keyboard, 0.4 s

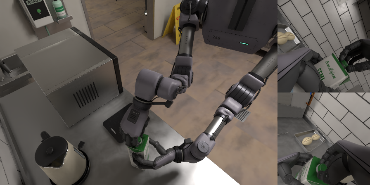R -29 572 287, 0 100 0, -52 0 -85, 18, tips 15 30 124, 22 63 125, 5 65 125, -12 59 122, -31 60 109. L -25 643 284, -85 -14 51, 51 0 86, 62, tips 15 -8 124, 24 -84 125, 5 -85 125, -14 -85 122, -35 -82 109. Base. Camera 812, -4 74 67, 100 5 0

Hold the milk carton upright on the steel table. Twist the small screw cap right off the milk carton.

R> a1 r1 q43 x14 thumb -1 -9 5 index 0 5 2 middle 0 3 1 L> x15
